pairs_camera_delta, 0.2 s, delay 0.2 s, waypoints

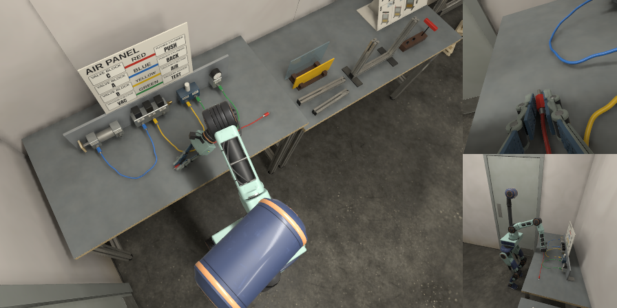R -232 47 1428, -71 62 32, -55 -78 29, 14. Base. Camera 1376, 4 -37 -93

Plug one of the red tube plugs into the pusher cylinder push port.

position x=-39 y=+4 z=-38 rotation rx=-0.3 ry=+4.0 rz=+9.8 grip=-14 | base forward=+0 left=+0 turn_left=+0.0
